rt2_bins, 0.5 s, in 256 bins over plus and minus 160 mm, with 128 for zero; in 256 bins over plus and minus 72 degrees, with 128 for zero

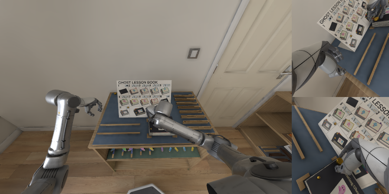R 556 -138 865, 0 -1 -100, 95 31 0, 20, tips 15 26 134, 16 77 136, 7 47 80, -11 43 71. L 617 224 954, 0 0 -100, -74 67 0, 33, tips 15 -26 134, 26 -75 135, 7 -75 136, -11 -43 71. Base. Head -12 41. Camera 137 -17 1464, 73 -15 -66, -20 -98 0

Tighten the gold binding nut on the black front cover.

0 127 127 128 128 128 235 206 128 128 128 128 127 127 128 128 128 128 128 128 128 128 128 128 128 128 174 128 128 128 128 128 128 128 128 128 128 128 128 128 128 128 128 128
